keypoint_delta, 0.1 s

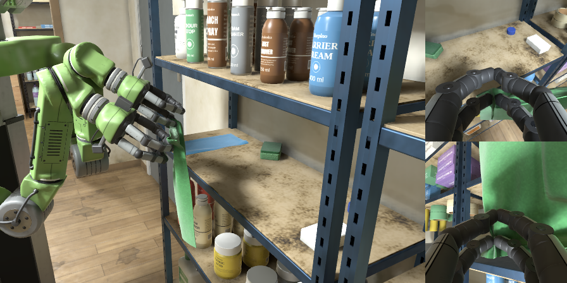R -103 265 673, 84 53 -10, 12 0 99, 0, tips 18 -3 147, 18 6 149, -18 4 147, -18 -10 147. L -94 233 831, 85 53 -4, -4 0 -100, 0, tips 18 2 147, 18 -7 148, -18 -10 148, -18 5 148. Camera 452, 0 34 94, 100 0 0

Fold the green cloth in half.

R500500500501501499500501499t500529480i500457467m500460471r500540473 L500500501500500495501500504t500472481i500541470m500542471r500459469
